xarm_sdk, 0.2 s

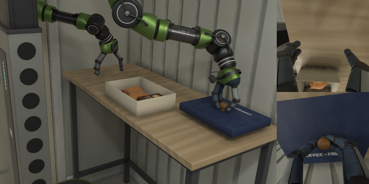R 477 -508 64, 0 0 -100, 0 100 0, 15, tips 0 -16 144, 12 16 145, -12 15 145. L 314 91 70, 0 0 -100, 100 1 0, 117, tips 0 68 145, 12 -66 147, -12 -67 146. Base. Camera -376 -1239 497, 51 79 -34, 85 -53 3
right.set_servo_cartesian([476.6, -507.6, 64.1, 180.0, -0.1, 179.8])
right.set_gripper_position(102)
right.move_thumb(0.0, -16.4, 144.0)
right.move_index(11.5, 16.2, 145.5)
right.move_middle(-11.5, 15.3, 145.3)
left.set_servo_cartesian([313.9, 91.4, 69.5, 179.9, 0.1, 90.4])
left.set_gripper_position(788)
left.move_thumb(0.0, 67.6, 145.4)
left.move_index(11.5, -66.0, 146.7)
left.move_middle(-11.5, -66.8, 146.3)
base.move(0.0, 0.0, 0.0)

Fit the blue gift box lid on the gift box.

right.set_servo_cartesian([475.2, -503.7, 77.1, 180.0, -0.1, 179.8])
right.set_gripper_position(1)
right.move_thumb(0.0, -1.1, 138.0)
right.move_index(11.5, 4.1, 141.3)
right.move_middle(-11.5, 3.9, 141.2)
left.set_servo_cartesian([314.0, 91.7, 69.4, 179.9, 0.0, 90.4])
left.set_gripper_position(790)
left.move_thumb(0.0, 68.3, 145.4)
left.move_index(11.5, -65.9, 146.6)
left.move_middle(-11.5, -66.0, 146.4)
base.move(0.0, 0.2, 0.0)
